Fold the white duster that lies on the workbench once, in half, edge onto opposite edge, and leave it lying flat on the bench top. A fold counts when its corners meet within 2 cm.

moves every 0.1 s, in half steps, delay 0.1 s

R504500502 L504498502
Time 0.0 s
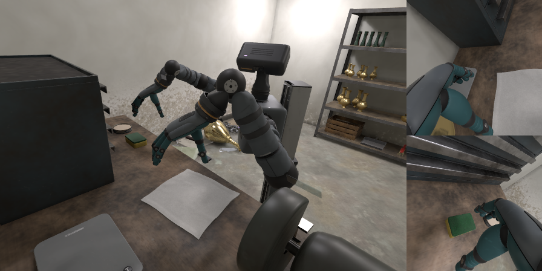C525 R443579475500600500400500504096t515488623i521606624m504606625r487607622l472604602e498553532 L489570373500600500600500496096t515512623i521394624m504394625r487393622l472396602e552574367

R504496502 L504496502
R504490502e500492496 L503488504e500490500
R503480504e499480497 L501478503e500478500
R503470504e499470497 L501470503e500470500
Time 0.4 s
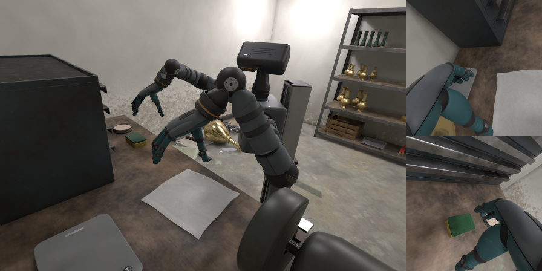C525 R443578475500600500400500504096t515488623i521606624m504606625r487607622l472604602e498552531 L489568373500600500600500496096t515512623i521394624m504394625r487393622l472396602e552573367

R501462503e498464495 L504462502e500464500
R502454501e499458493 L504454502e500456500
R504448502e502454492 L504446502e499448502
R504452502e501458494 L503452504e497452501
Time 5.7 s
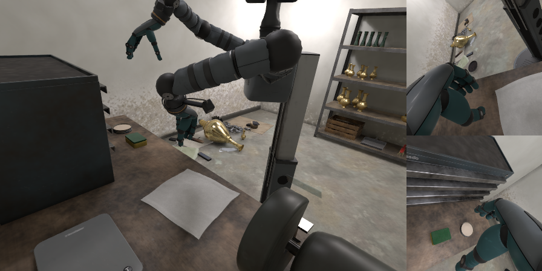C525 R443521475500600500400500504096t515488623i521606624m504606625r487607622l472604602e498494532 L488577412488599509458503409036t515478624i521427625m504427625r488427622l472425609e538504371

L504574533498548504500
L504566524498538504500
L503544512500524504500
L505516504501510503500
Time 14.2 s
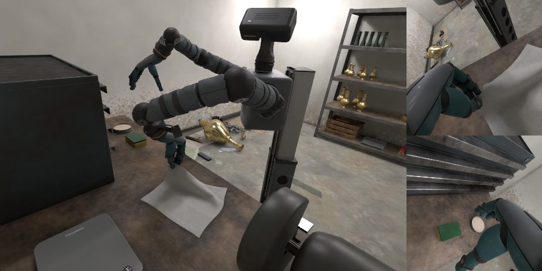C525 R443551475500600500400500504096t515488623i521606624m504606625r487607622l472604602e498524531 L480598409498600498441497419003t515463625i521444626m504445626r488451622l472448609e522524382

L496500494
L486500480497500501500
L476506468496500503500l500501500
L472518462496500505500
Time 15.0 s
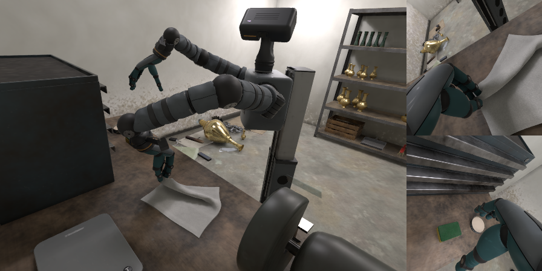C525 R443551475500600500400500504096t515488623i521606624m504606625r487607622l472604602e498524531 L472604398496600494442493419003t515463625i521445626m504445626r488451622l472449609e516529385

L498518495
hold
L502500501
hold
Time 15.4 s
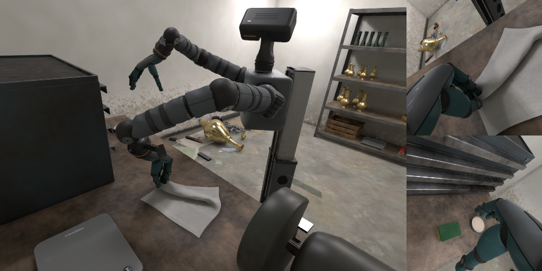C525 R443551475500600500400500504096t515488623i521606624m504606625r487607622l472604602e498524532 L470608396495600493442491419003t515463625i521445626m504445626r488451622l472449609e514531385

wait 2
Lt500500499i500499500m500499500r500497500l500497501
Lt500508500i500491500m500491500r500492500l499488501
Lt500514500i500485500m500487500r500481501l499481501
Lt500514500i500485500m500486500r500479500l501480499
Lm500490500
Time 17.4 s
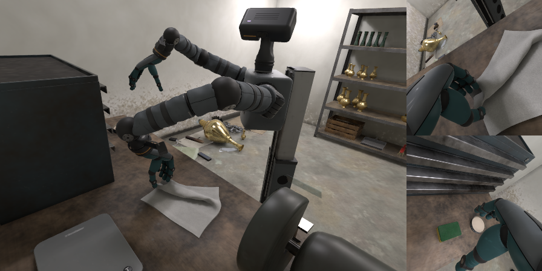C525 R443551475500600500400500504096t515488623i521606624m504606625r487607622l472604602e498524532 L470606396495600493442491419036t515479624i521428626m504427626r488427622l472425609e516530384

L575458497503476499500
L587466496504468497500e607522441
L578478496505468498500e603562444
L561488499505474498500e580586459
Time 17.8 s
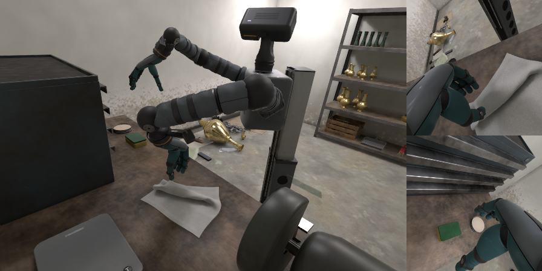C525 R443551475500600500400500504096t515488623i521606624m504606625r487607622l472604602e498524532 L486596395496600494456493410036t515479624i521428626m504427626r488427622l472425609e535528374

L551492500504478497500
L548494501502478496500e549634491
L558496499504476497500e544640510
L572498495504472495500
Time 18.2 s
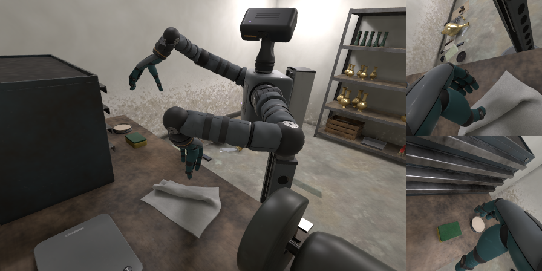C525 R443551475500600500400500504096t515488623i521606624m504606625r487607622l472604602e498525532 L497594395497600497474497404036t515479624i521428626m504427626r488427622l472425609e551555367

L573502496504472497500e552582525
L566508497502476496500e554550522
L550510498502484496500e544524515
L525506499e522504504
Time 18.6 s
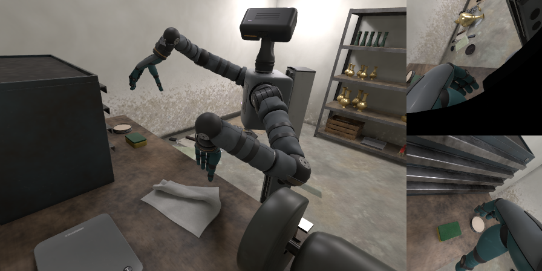C525 R443551475500600500400500504096t515488623i521606624m504606625r487607622l472604602e498524532 L512595393499600500494500400036t515479624i521428626m504427626r488427622l472425609e564576373

hold
L501498503498500499500
hold
hold
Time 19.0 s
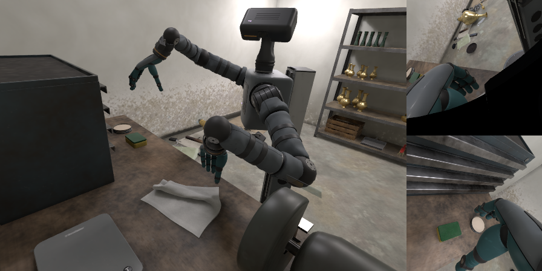C525 R443551475500600500400500504096t515488623i521606624m504606625r487607622l472604602e498525531 L514596393500600500497500400036t515479624i521428626m504427626r488427622l472425609e567577374

L504500502
R503492504e499494497 Le502494501
R503484504e499486497 Le503490504
R504478502e499478497 Le505484504
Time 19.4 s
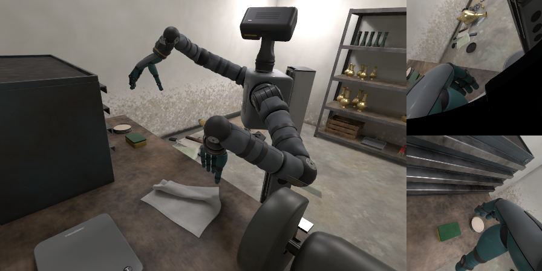C525 R443549475500600500400500504096t515488623i521606624m504606625r487607622l472604602e498524531 L515596393500600500497500400036t515479624i521428626m504427626r488427622l472425609e567577374

R504472502e500472496 Le506480505
R504466502e500468496 Le508476506
R504464502e500466496 Le508474506
R503464504e499464497 Le507474508
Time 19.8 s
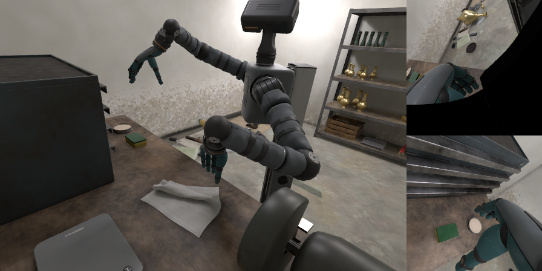C525 R443543475500600500400500504096t515488623i521606624m504606625r487607622l472604602e498518531 L515596393500600500497500400036t515479624i521428626m504427626r488427622l472425609e569573375

R503464504e499466497 Le507474508
R503468504e500470496 Le506476505
R502474501e500474496 Le503480504
R502480501e500482496 L502498501e501484503
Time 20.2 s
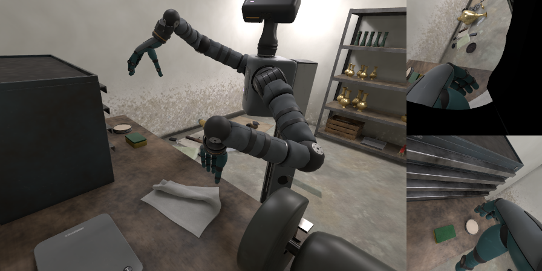C525 R443535475500600500400500504096t515488623i521606624m504606625r487607622l472604602e498510532 L515596393500600500497500400036t515479624i521428626m504427626r488427622l472425609e571567377

R504488502e499490497 L502496501e500490500
hold
R503498504
hold
hold
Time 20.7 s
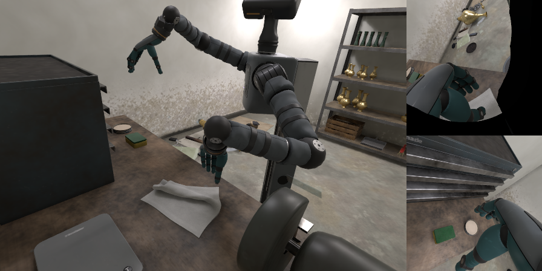C525 R443533475500600500400500504096t515488623i521606624m504606625r487607622l472604602e498507532 L515596393500600500497500400036t515479624i521428626m504427626r488427622l472425609e571565378

hold
Le503482490
Le509464482
Le510456480
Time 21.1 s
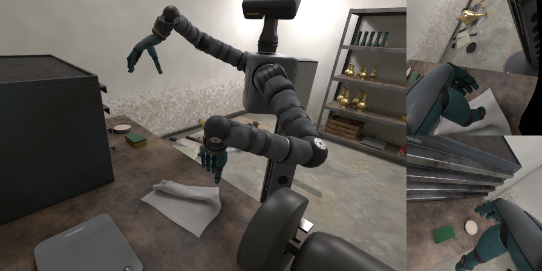C525 R443533475500600500400500504096t515488623i521606624m504606625r487607622l472604602e498507532 L515596393500600500497500400036t515479624i521428626m504427626r488427622l472425609e572564377

Le509456482
Le503458484
Le501458485
Le504458487
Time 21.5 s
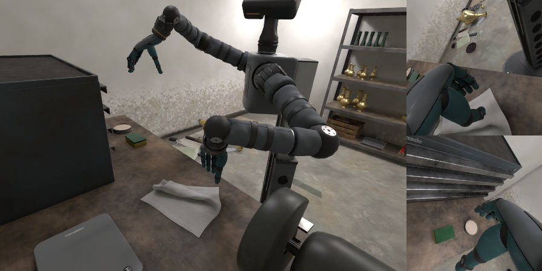C525 R443533475500600500400500504096t515488623i521606624m504606625r487607622l472604602e498507532 L515596393500600500497500400036t515479624i521428626m504427626r488427622l472425609e574554373

Le499462488
Le496462489
Le495466491
hold
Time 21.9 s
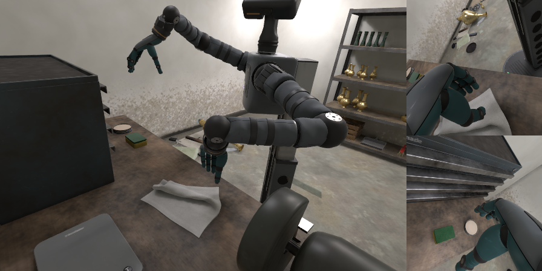C525 R443533475500600500400500504096t515488623i521606624m504606625r487607622l472604602e498507532 L515596393500600500497500400036t515479624i521428626m504427626r488427622l472425609e575546371

hold
L503502504
L502516505500506500500
L498530508500514500500e479510497
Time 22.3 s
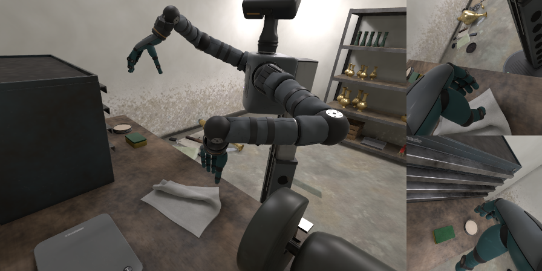C525 R443533475500600500400500504096t515488623i521606624m504606625r487607622l472604602e498507532 L515596393500600500496500400036t515479624i521428626m504427626r488427622l472425609e575544370

L496540509502520501500e473512496
L496546507502522501500e470504494
L500546504499518502500e475506497
L503540504499510502500e482512500
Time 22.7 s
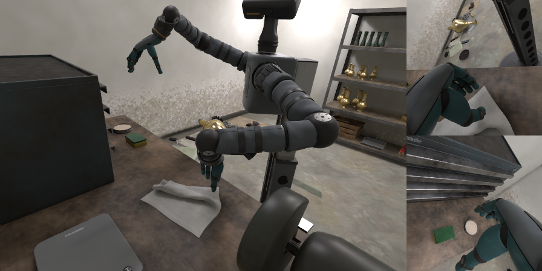C525 R443533475500600500400500504096t515488623i521606624m504606625r487607622l472604602e498507532 L513606394500600500482500402036t515479624i521428626m504427626r488427622l472425609e569545369

L503532504500504500500e487510500
L504526502e493510501
L504516502e495510502
L503508504e495508502
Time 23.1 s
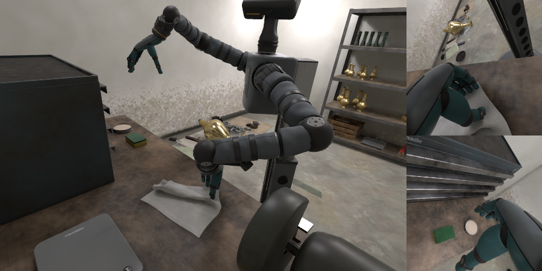C525 R443533475500600500400500504096t515488623i521606624m504606625r487607622l472604602e498507532 L514613395500600500479500402036t515479624i521428626m504428625r488427622l472425609e567548370

L502506501e496504500
Li500499499
L502504501
hold
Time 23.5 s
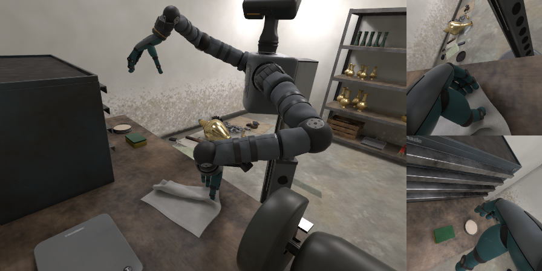C525 R443533475500600500400500504096t515488623i521606624m504606625r487607622l472604602e498507531 L513613395500600501479501402036t515479624i521428625m504428625r488427622l472425609e567549370

Lt500497500i500502500m500502500r500503500l500503500
L503504499t500492500i500508501m500508500r500509500l500508500
L504502497t500488500i500510501m500512500r500512500l500512500
L504504495t500488500i500511500m500512500r500513500l500512500
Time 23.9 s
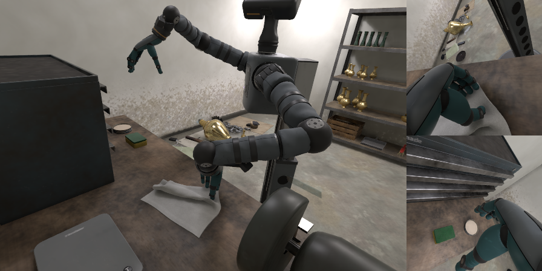C525 R443533475500600500400500504096t515488623i521606624m504606625r487607622l472604602e498507531 L513613394500600500479500402029t515475624i521432626m504432625r487433622l472430609e567549370

L504504495t500490500i500506500m500505500r500506500l500506500
L504504493t500496500i500506500m500505500r500504500l501505500
L504504493t500496500i500504500
L504504495t502487495i500508497m500505498r500505500l500505500
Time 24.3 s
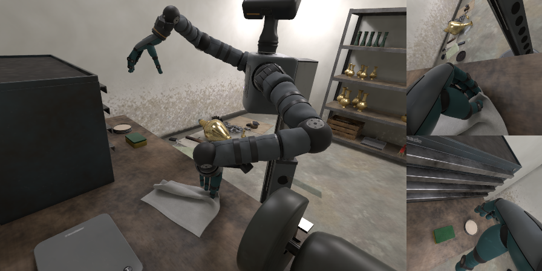C525 R443533475500600500400500504096t515488623i521606624m504606625r487607622l472604602e498507531 L513613393500600501479501402009t515465624i521441626m504441625r487442622l472440609e567549370

L504504495t503474489i499515494m501508497r500505500l500505500
L505504494t504473488i499515494m501508497r500505500l500505500
L505502494t502478491i499512496
L504502493t502481492i499511496m500506498l500501500
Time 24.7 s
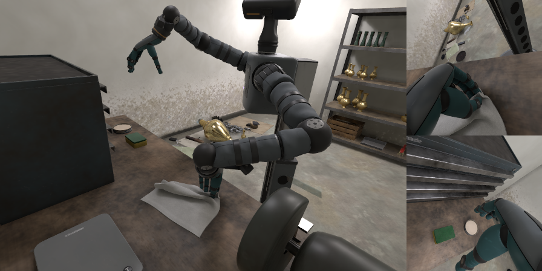C525 R443533475500600500400500504096t515488623i521606624m504606625r487607622l472604602e498507531 L513613392500600501479501402002t516460623i521443625m504443625r487447622l472446609e567549370

L504502493t502484494i499510497l500501500
L504502493t501488495i500509497m500505498
Lt501491497i500507498m500504499r500501499
L504504497t500494498i500506498m500503499
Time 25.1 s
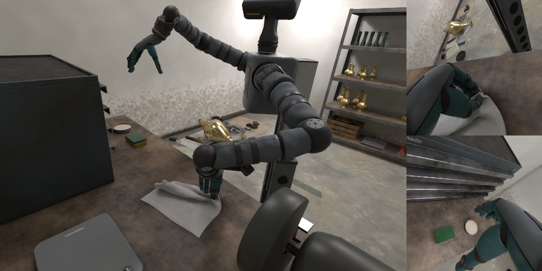C525 R443533475500600500400500504096t515488623i521606624m504606625r487607622l472604602e498507531 L513613391500600501479501402002t515460623i521443625m504443625r487448622l472447609e567549370

Lt500495499i499504499
Lt500497499m500502499
L503502499t500498499i500503499
L503490499
L502478496498502499500t500499500i500502500m501502500
L501464494498506499500t500497500i500503500
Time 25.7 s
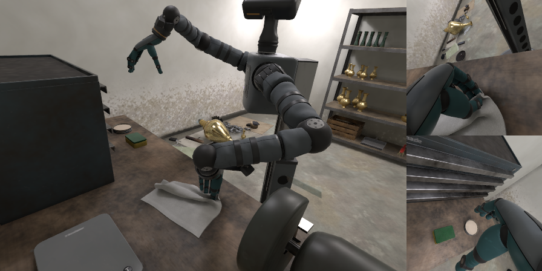C525 R443533475500600500400500504096t515488623i521606624m504606625r487607622l472604602e498507531 L513613390500600501479500402004t515462624i521443625m503444625r487449621l472447609e567549370

L496454489497510496500t500495499i500503499
L493450483496516494500t500495499m500502499r500501500l500501500
L488452474497522492500t500496499
L487460467495526491500t499497499
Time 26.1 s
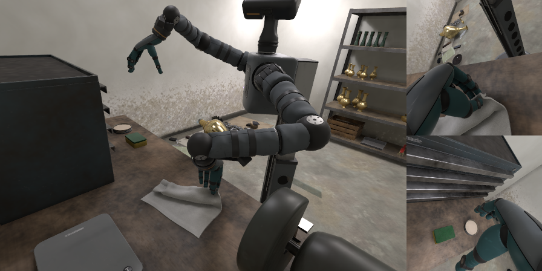C525 R443533475500600500400500504096t515488623i521606624m504606625r487607622l472604602e498507532 L512604387503600499471499404004t516462624i521443626m504444626r487449621l472447609e564546369

L485464462494528490500t499498499
L484470459496528489500
L483478458495524491500t499498500i500502500
L485486462496518494500t499498500
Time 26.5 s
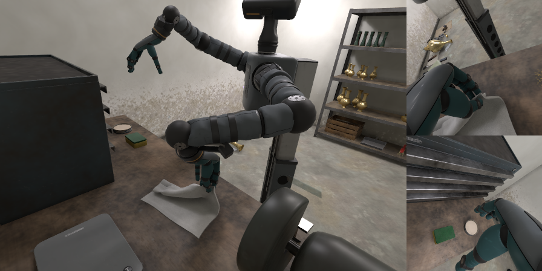C525 R443533475500600500400500504096t515488623i521606624m504606625r487607622l472604602e498507532 L509596379508600495454499411004t516462624i521443625m504444625r487450621l472448609e551533367

L488492470497514496500m500501500
L494496484496508498500r500501500l500501500
L502498496m500502500
hold
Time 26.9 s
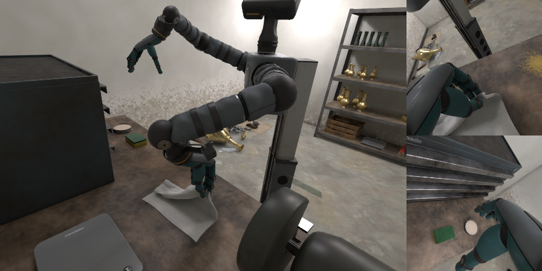C525 R443533475500600500400500504096t515488623i521606624m504606625r487607622l472604602e498507532 L505594371512599491442500418004t516463625i521443626m504444626r487450621l472448609e541525369

L505498503500500500500i500503499
hold
hold
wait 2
L499508493500502500500
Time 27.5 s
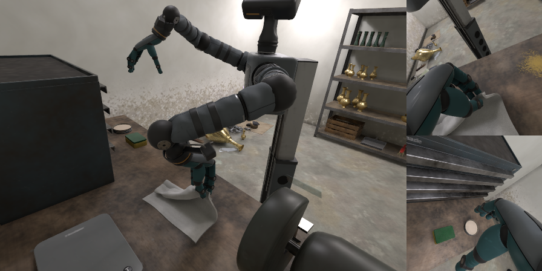C525 R443533475500600500400500504096t515488623i521606624m504606625r487607622l472604602e498507532 L505594370512599491442500418004t516463625i522444626m504445626r487451621l472449609e541525369

L496520480500504500500e455482514
L502530474500506500500
L510536476499508502500
L516538481499508502500
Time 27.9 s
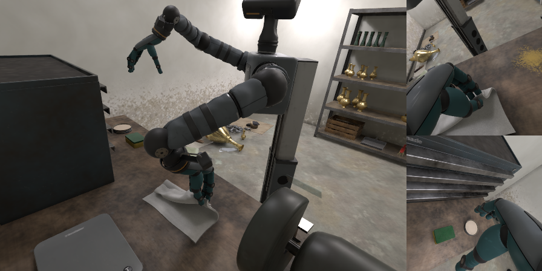C525 R443533475500600500400500504096t515488623i521606624m504606625r487607622l472604602e498507532 L504598367513599491440500420004t516463625i522444626m504445626r487451621l472449609e535523371

L515532487500506500500
L512526495500506500500
L505520498
L504510502
